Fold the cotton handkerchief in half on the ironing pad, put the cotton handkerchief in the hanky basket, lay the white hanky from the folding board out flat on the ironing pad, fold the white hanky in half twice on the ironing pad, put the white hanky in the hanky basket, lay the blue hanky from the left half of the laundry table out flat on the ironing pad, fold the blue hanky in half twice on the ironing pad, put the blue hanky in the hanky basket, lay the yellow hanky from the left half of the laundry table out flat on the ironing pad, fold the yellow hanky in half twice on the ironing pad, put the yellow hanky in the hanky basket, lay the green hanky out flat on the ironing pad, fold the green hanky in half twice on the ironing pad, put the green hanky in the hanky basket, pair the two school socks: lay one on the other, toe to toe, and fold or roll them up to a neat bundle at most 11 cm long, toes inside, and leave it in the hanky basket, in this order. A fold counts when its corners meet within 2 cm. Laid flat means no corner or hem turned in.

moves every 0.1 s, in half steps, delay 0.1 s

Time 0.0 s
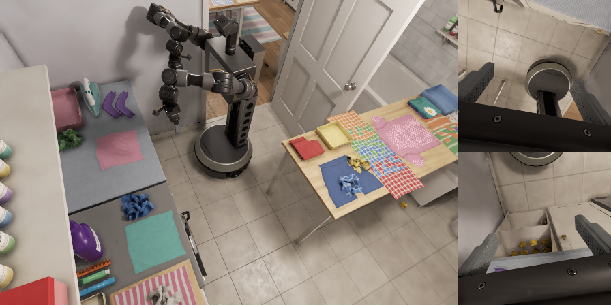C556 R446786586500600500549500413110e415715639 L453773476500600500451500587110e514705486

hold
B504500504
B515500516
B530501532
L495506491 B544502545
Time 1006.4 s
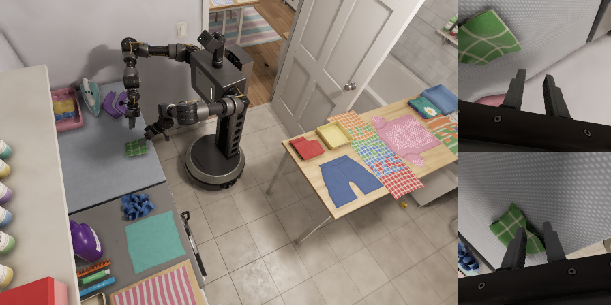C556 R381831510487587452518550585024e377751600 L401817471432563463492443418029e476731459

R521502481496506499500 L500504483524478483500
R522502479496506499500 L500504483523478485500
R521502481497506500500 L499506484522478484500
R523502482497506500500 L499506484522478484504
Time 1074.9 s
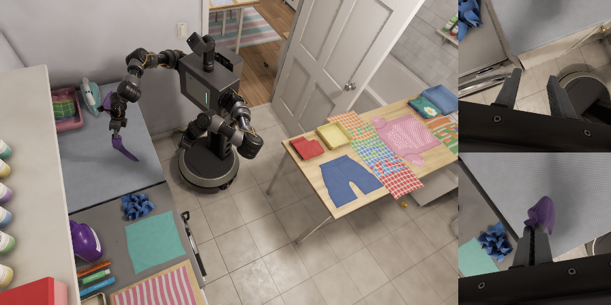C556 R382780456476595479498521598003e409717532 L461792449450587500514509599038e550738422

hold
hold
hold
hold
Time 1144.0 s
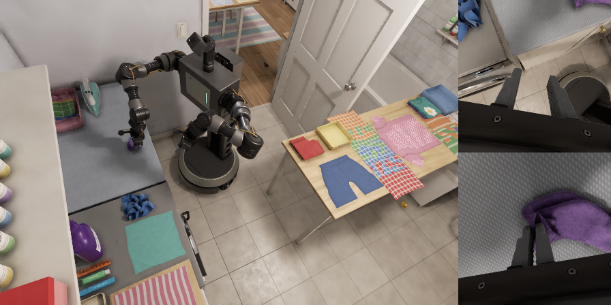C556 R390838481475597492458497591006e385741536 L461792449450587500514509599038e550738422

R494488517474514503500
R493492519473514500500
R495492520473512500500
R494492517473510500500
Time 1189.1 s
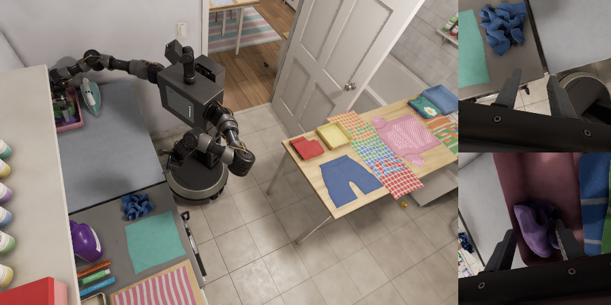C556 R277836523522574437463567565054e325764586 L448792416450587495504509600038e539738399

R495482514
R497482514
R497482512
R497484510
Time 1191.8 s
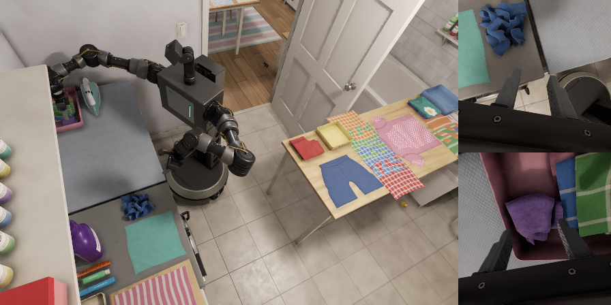C556 R276831527498599483457515589064e325750577 L448792416450587495504509600038e539738399

R502526496
R502530498
R502528496500500502500
R502526498
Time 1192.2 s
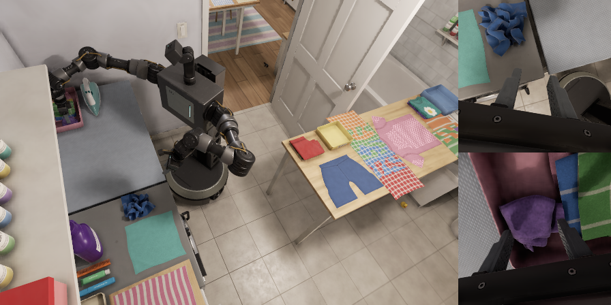C556 R277836526497599487457511590064e324752575 L448792416450587495504509600038e539738399

R500522498
R500518498
R500512498
hold
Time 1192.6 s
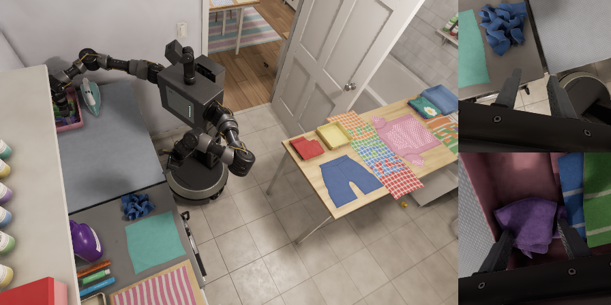C556 R277840526496599487457510590064e324754575 L448792416450587495504509600038e539738399

hold
hold
hold
R500500500500500500494
hold
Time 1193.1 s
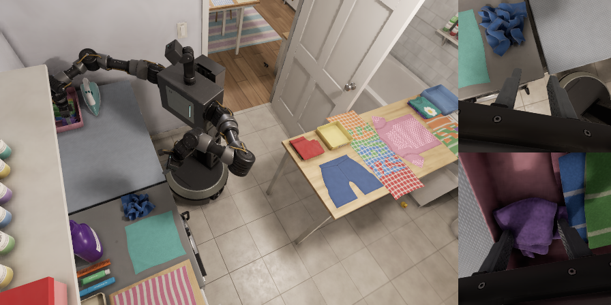C556 R277841526496599487457510590064e324755574 L448792416450587495504509600038e539738399

hold
hold
R500500500500500500495
R500502500
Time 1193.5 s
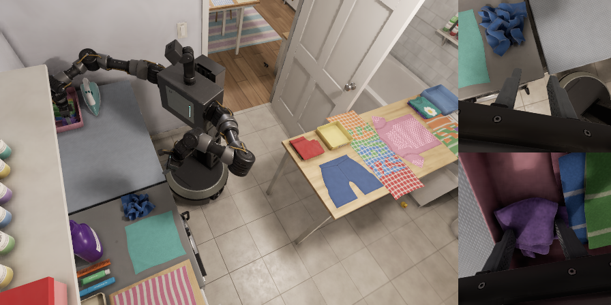C556 R277841526496599487457510590053e324755574 L448792416450587495504509600038e539738399

R502504500500500500495
hold
R500504500500500500495
R500504500
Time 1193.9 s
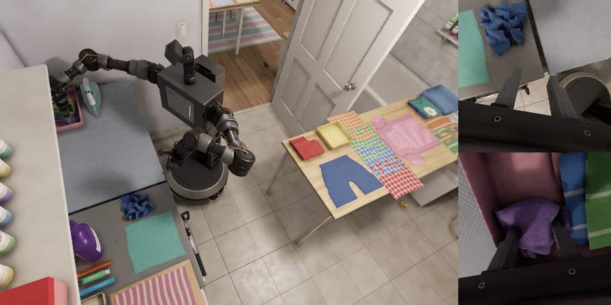C556 R277841526496599487457510590043e324755575 L448792416450587495504509600038e539738399

R500504500500500500495
R500504500
R500502500500500500495
hold
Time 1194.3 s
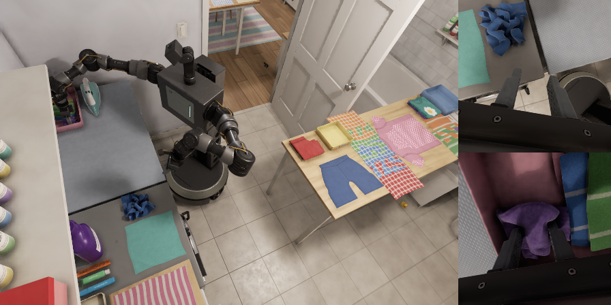C556 R277842525496599487457511590033e324756574 L448792416450587495504509600038e539738399

R500500500500500500495
hold
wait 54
R500498500
R500496500
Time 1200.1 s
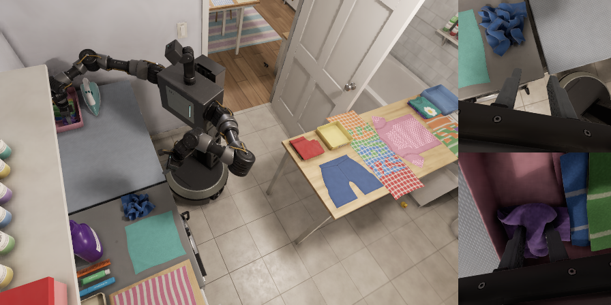C556 R277842525496599486457511590028e324756574 L448792416450587495504509600038e539738399

R500492500
R500490502
R500490500
R500490500
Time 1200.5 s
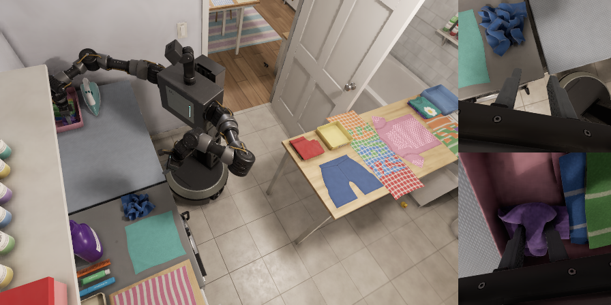C556 R277840526496599487457511590028e324755575 L448792416450587495504509600038e539738399

R500490500
R500490500500500500495
R500492500
R500494500
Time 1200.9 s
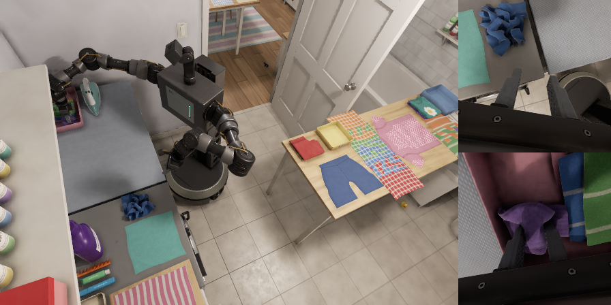C556 R277838526496599486457511590028e324754575 L448792416450587495504509600038e539738399

hold
hold
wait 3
R500500500496500498500
R500500502490500495500
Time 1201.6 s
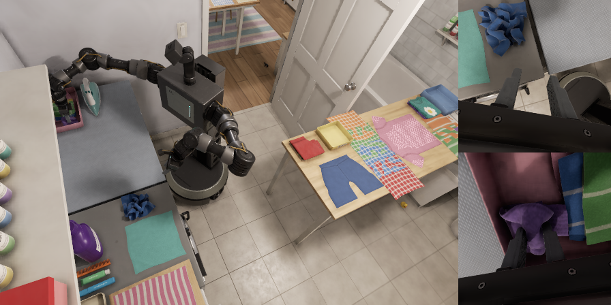C556 R277838526496599486457511590023e324754575 L448792416450587495504509600038e539738399

R500502506486498493500
R498502506483498491500
R498500504481498491500
R498502506479498491500
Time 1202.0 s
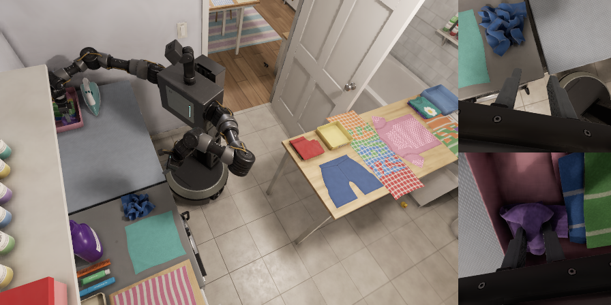C556 R277838526502597476457522588023e324755578 L448792416450587495504509600038e539738399

R500502506479498491500
R500502506481498491500
R498500504481498491500
R498500506481498491500
